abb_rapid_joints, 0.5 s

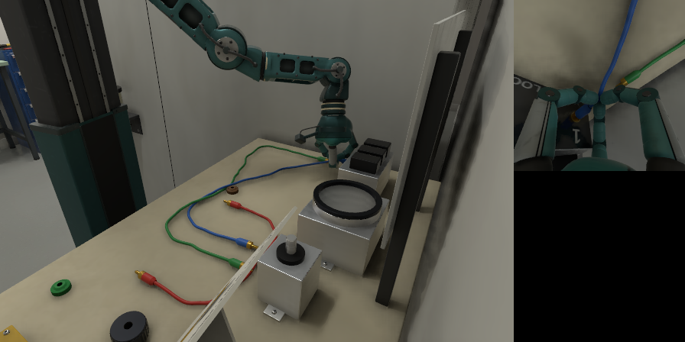R joints -25 39 45 -23 -86 -66, 559 221 31, 10 32 -94, -11 94 31, 3, tips 0 -11 136, 9 5 136, -7 4 136. Torso joints 841. Base. Camera 670 -584 429, -35 80 -48, 92 40 -1
MoveAbsJ [-25.1,39.1,44.7,-22.7,-85.5,-65.7], vmax, fine, tool0;
g_MoveTo 3.2;
Set_thumb [0.0,-10.9,135.7];
Set_index [9.2,5.3,135.6];
Set_middle [-7.1,4.1,135.9];
Set_torso [841.0];
Set_base [0.0,0.0,0.0];

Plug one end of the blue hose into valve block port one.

MoveAbsJ [-25.7,36.4,50.5,-22.6,-88.3,-66.3], vmax, fine, tool0;
g_MoveTo 1.6;
Set_thumb [0.0,4.1,125.0];
Set_index [-9.3,-5.4,118.7];
Set_middle [11.3,-6.6,118.2];
Set_base [0.3,0.0,-0.1];
